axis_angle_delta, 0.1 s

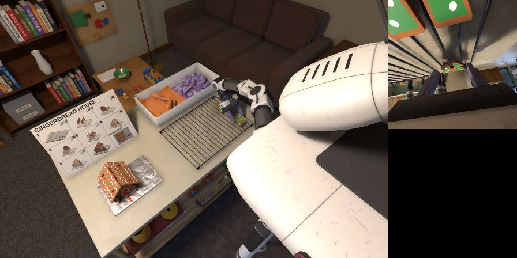R 667 -316 844, -70 -7 -71, 10 -99 0, 67. Base. Camera 76 374 1816, 53 -34 -77, -58 -81 -4

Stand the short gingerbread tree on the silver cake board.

position: -1.1 -0.1 -1.2
base: 0.0 0.0 0.0
